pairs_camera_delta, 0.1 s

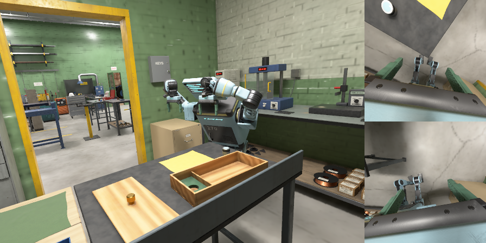R -63 -88 1631, 7 97 21, -80 -7 59, 110. L 178 -57 1339, 7 97 21, -80 -7 59, 110. Base. Camera 463, -8 -97 -21

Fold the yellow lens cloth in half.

R: position x=+0 y=+0 z=+0 | L: position x=+0 y=+0 z=+0 | base forward=+14 left=-32 turn_left=+4.3
